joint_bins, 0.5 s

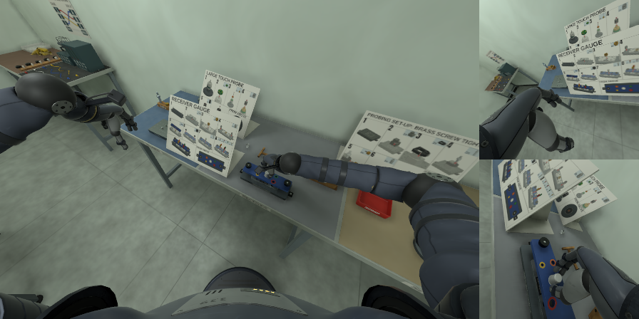R joints 63 42 -89 104 31 -57 64, 547 -126 87, 2 0 -100, 97 25 2, 24, tips 15 27 124, 24 65 125, 6 66 126, -10 42 57, -22 42 51. L joints 79 75 -66 116 65 -78 50, 518 360 333, 0 0 -100, -99 -17 0, 73, tips 15 -3 125, 24 -91 126, 6 -91 126, -10 -40 66, -21 -39 59. Torso joints 822. Base. Head 0 50. Camera 127 0 679, 64 0 -77, 0 -100 0

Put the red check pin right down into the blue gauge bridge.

136 130 126 134 135 124 129 72 128 128 128 128 128 128 128 127 128 128 128 132 128 127 131 128 128 128 128 128 128 128 195 128 128 128 128 128 128 128 128 128 128 128 128 128 128 128 129 128 128 128 128 128
